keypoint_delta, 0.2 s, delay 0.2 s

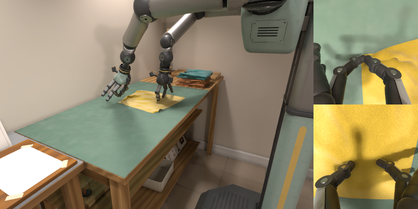R 20 368 1072, -12 99 7, 49 0 87, 42, tips 0 -31 145, 23 103 129, 0 29 147, -23 102 129. L -218 339 1038, -30 92 24, 71 5 70, 0, tips 0 5 144, 23 -90 139, 0 -6 147, -23 -90 138. Base. Camera 1207, 0 36 93, 100 1 0

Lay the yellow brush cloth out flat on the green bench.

R500501500498500496502500504t500500500i500500500m500501500r500500500 L513490511516503516488504463t500520501i500488491m500483499r500488491 B500500500
